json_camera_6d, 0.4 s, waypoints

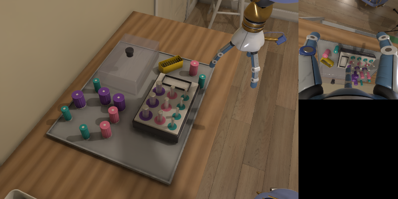R 286 -105 826, 1 64 77, -63 60 -49, 142, tips 0 -82 147, 71 41 147, -71 41 147. Base. Camera 780, -1 -64 -77
{"arm": {"position": [0.286, -0.105, 0.826], "rotation": [0.776, 0.480, -0.409, -0.631, 0.601, -0.491], "gripper": 0.142, "thumb": [0.000, -0.082, 0.147], "index": [0.071, 0.041, 0.147], "middle": [-0.071, 0.041, 0.147]}, "base": [0.000, 0.000, 0.000]}

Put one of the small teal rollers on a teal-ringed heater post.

{"arm": {"position": [0.255, -0.110, 0.872], "rotation": [0.776, 0.481, -0.408, -0.631, 0.601, -0.491], "gripper": 0.121, "thumb": [0.000, -0.068, 0.147], "index": [0.058, 0.034, 0.147], "middle": [-0.058, 0.034, 0.147]}, "base": [0.000, 0.000, 0.000]}
